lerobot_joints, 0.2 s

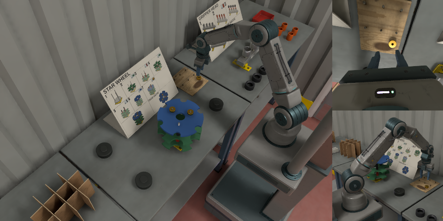R joints 19 40 14 92 -12 50 -15, 611 -92 99, -1 0 -100, 25 -97 -1, 44. Torso joints 557. Base. Camera -12 969 1308, 38 -47 -80, -76 -65 1
{"j1.pos": 19.1, "j2.pos": 40.4, "j3.pos": 13.9, "j4.pos": 91.7, "j5.pos": -11.6, "j6.pos": 49.6, "j7.pos": -15.1, "grip.pos": 40, "t1.pos": 556.6, "forward.pos": 0.0, "left.pos": 0.0, "turn_left.pos": 0.0}

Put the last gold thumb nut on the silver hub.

{"j1.pos": 20.7, "j2.pos": 43.5, "j3.pos": 14.2, "j4.pos": 89.6, "j5.pos": -13.0, "j6.pos": 48.3, "j7.pos": -19.9, "grip.pos": 40, "t1.pos": 556.8, "forward.pos": 0.0, "left.pos": 0.0, "turn_left.pos": 0.0}
